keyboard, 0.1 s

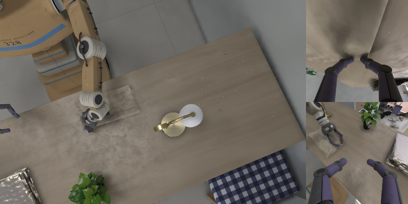R -593 958 74, 62 70 -36, -51 0 -86, 50, tips 0 -33 146, 0 33 146. L -346 1170 85, -50 85 -19, 36 0 -93, 15, tips 0 16 146, 0 -15 147. Camera 1937, 0 99 17, 100 0 0

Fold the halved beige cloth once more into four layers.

L> a1 w1 z51 thumb 0 13 0 index 0 -16 -1
